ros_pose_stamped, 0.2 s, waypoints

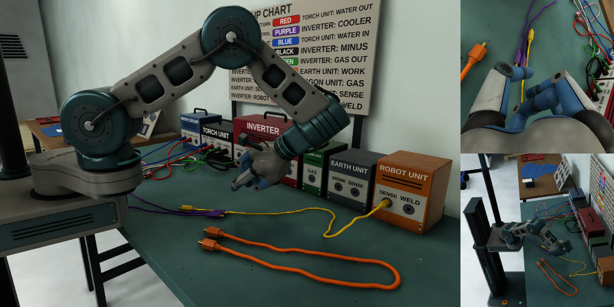R 448 -99 97, -32 67 -67, 90 44 1, 26, tips 0 -22 157, -13 0 129, 0 22 157, 23 0 97. Base. Camera 88 -726 391, 45 85 -28, 88 -47 -2
pose: {position: {x: 0.4478, y: -0.0986, z: 0.0974}, orientation: {x: -0.481, y: -0.776, z: -0.220, w: 0.342}}
gripper: {position: 0.0259}
thumb: {thumb_x: 0.0000, thumb_y: -0.0224, thumb_z: 0.1571}
index: {index_x: -0.0129, index_y: 0.0000, index_z: 0.1292}
middle: {middle_x: 0.0000, middle_y: 0.0224, middle_z: 0.1573}
ring: {ring_x: 0.0234, ring_y: 0.0000, ring_z: 0.0968}
base: {forward: 0.0000, left: 0.0000, turn_left: 0.000}

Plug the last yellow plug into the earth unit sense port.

pose: {position: {x: 0.4217, y: -0.0690, z: 0.0865}, orientation: {x: -0.390, y: -0.823, z: -0.181, w: 0.371}}
gripper: {position: 0.0258}
index: {index_x: -0.0134, index_y: 0.0000, index_z: 0.1282}
middle: {middle_x: 0.0000, middle_y: 0.0228, middle_z: 0.1570}
ring: {ring_x: 0.0240, ring_y: 0.0000, ring_z: 0.0987}
